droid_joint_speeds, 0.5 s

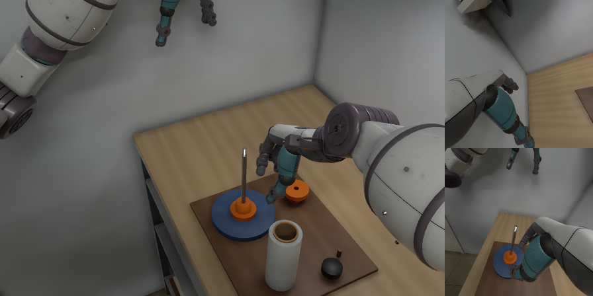R joints 119 42 -103 105 110 -40 2, 662 15 166, -29 21 -93, 55 83 1, 33, tips 22 21 153, 22 94 154, 9 54 91. L joints 79 42 -17 106 46 -106 24, 762 347 341, 0 0 -100, -100 0 0, 119, tips 21 13 152, 30 -130 154, 6 -130 154. Torso joints 454. Camera 192 -350 767, 52 54 -66, 71 -70 -2

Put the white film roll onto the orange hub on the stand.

[0.36, 0.38, -0.21, 0.62, -0.77, -0.07, 0.35, 0.73, 0.000, 0.000, 0.000, 0.000, 0.000, 0.000, 0.000, 0.000, 0.000, -0.02, 0.00, 0.00, -0.01, 0.00, 0.01, 0.00, 0.00, 0.000, 0.000, 0.000, 0.000, 0.000, 0.000, 0.000, 0.000, 0.000, 0.005]
